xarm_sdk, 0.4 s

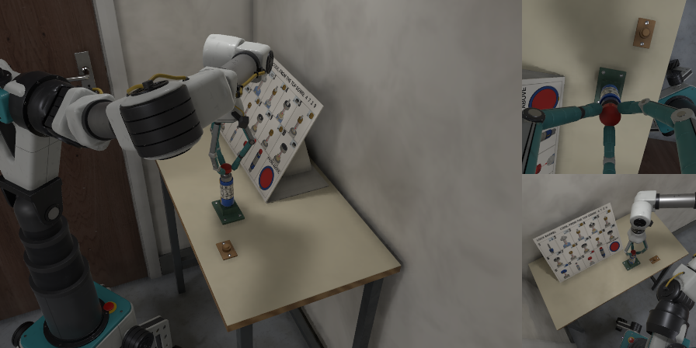R 268 -416 147, 0 2 -100, -56 83 2, 22, tips 0 -16 199, 16 10 199, -15 9 199. Base. Camera -524 -985 875, 68 40 -61, 51 -86 0
arm.set_servo_cartesian([268.0, -416.1, 147.3, 179.1, 0.7, -146.1])
arm.set_gripper_position(109)
arm.move_thumb(0.0, -16.1, 199.4)
arm.move_index(16.1, 9.5, 199.1)
arm.move_middle(-15.4, 9.4, 198.8)
base.move(0.0, 0.0, 0.0)

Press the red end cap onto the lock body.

arm.set_servo_cartesian([266.1, -416.2, 141.3, 179.5, 1.2, -146.1])
arm.set_gripper_position(37)
arm.move_thumb(0.0, -5.7, 196.5)
arm.move_index(1.1, 0.3, 193.9)
arm.move_middle(-1.7, 1.3, 193.7)
base.move(0.1, 0.2, 0.0)
